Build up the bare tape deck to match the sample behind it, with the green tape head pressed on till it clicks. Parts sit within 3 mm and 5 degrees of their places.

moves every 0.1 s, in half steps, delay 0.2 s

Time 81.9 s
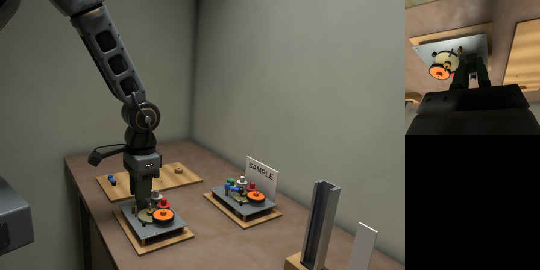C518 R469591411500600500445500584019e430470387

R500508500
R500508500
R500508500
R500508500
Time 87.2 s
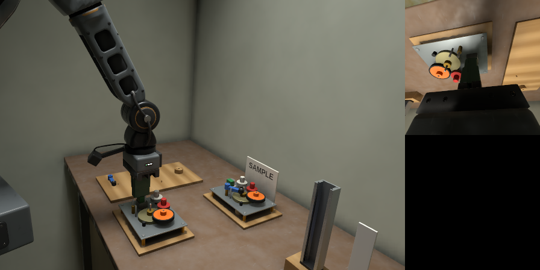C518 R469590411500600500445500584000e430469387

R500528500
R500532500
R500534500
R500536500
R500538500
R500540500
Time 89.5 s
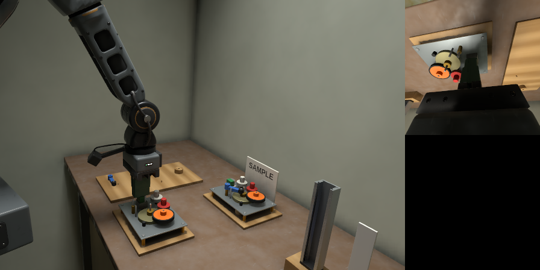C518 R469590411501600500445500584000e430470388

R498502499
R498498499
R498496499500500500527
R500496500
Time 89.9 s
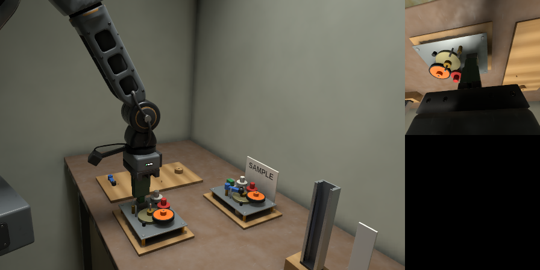C518 R469590411500600500445500584000e429469387

hold
hold
hold
hold
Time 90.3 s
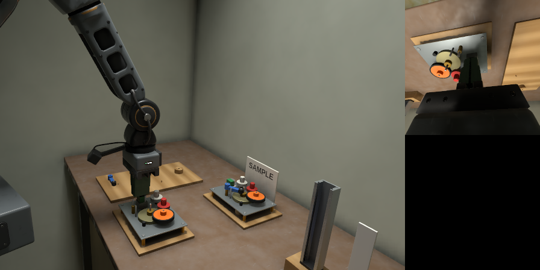C518 R469590411500600500445500584006e429469387

hold
hold
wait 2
R500504500
R500508500
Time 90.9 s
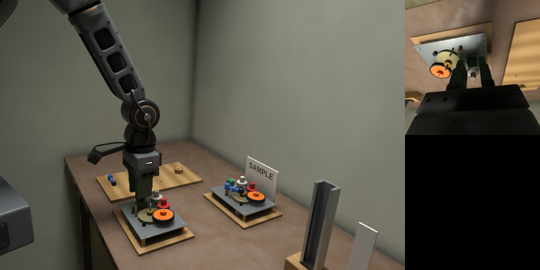C518 R469590411500600500445500584027e429469387

R500512500
R500514500
R500512500
R500510500
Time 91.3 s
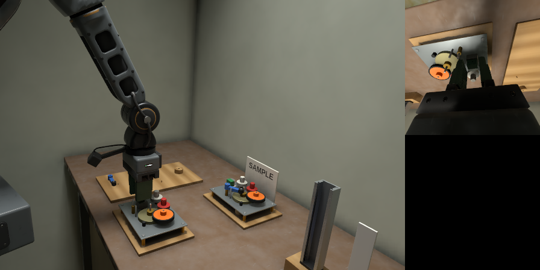C518 R469591411500600500445500584027e430470387

hold
hold
hold
R500500500500500500495
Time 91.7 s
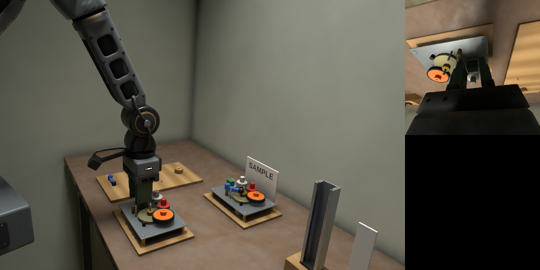C518 R469593411500600500445500584027e431471388

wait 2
R500500500500500500495
hold
R500500500500500500495
hold
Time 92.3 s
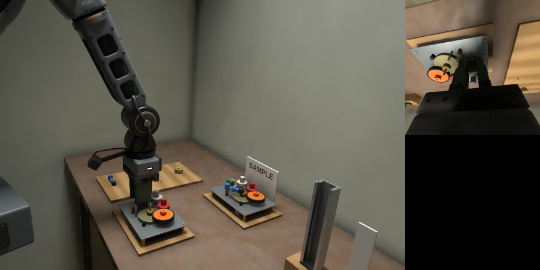C518 R469593411500600500445500584020e431471388

R500500500500500500495
hold
hold
hold
hold
R500500500500500500504
hold
hold
hold
hold
hold
hold
hold
hold
hold
hold
hold
hold
hold
hold
hold
hold
R500498500
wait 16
R500500500
R500502500
R500506500
R500510500
hold
hold
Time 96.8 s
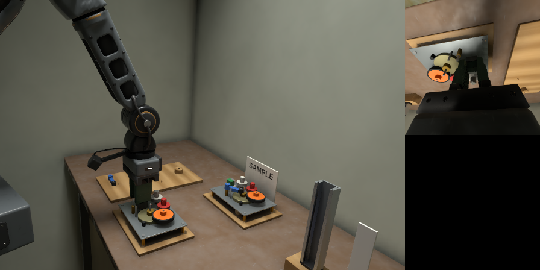C518 R469593411500600500445500583019e431471388

hold
hold
R500508500
R500506500
R500504500
R500502500
hold
hold
R500502500500500500515
R500502500500500500507
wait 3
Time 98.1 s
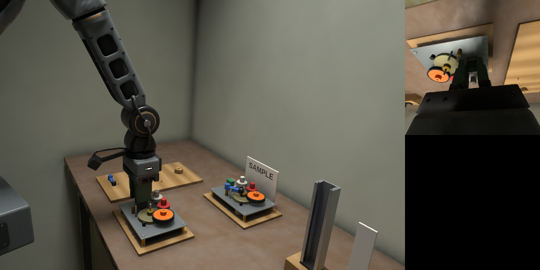C518 R469593411500600500445500584019e431471388

hold
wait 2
R500498500
R500496500
R500494500
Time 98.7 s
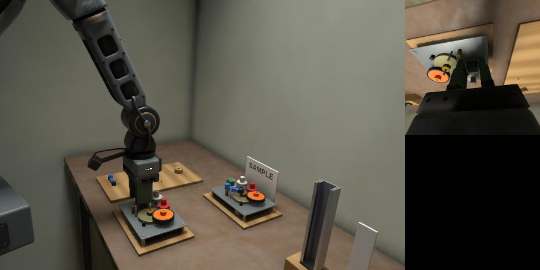C518 R469593411500600500445500584026e431471388

R500490500
R500486500
R502484501
R502482501
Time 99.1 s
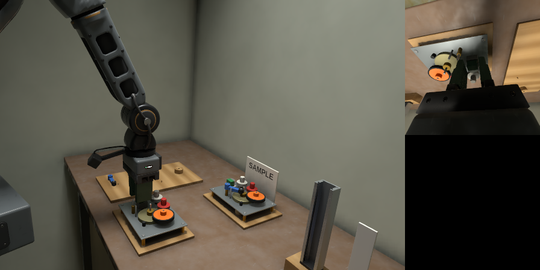C518 R469591411500600500445500584026e430470388

R500480500
R500476500
R500474500
R499474504
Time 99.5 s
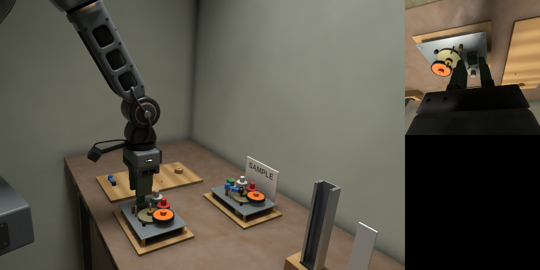C518 R469587411500600500445500584026e428468386

R495472507
R491474514
R486480521500498500500
R482488526499488502500
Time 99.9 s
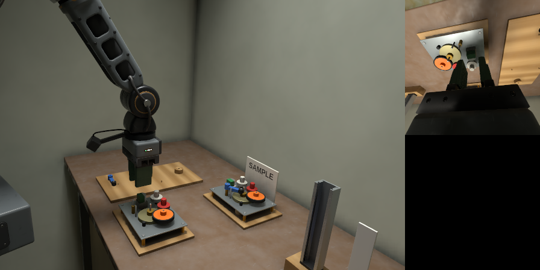C518 R469581412500600500445500584026e424465385

R479494529499478502500
R478498533500472500500
R477502534500468500500
R475502534500464500500
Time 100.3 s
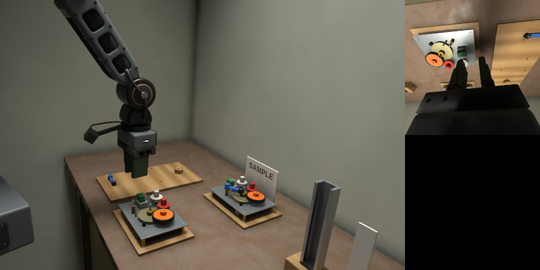C518 R465579418500600500437500577026e421464386

R475504534500464500500
R473504535500464500500
R474504538500464500500
R475502536502462501500
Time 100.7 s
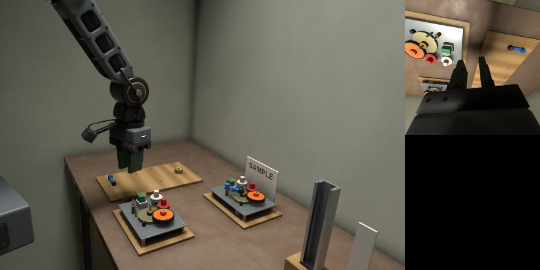C518 R459580425500600500419500559026e419464389

R475502536502462501500
R475504536500462500500
R474504538500462500500
R474504538500462500500
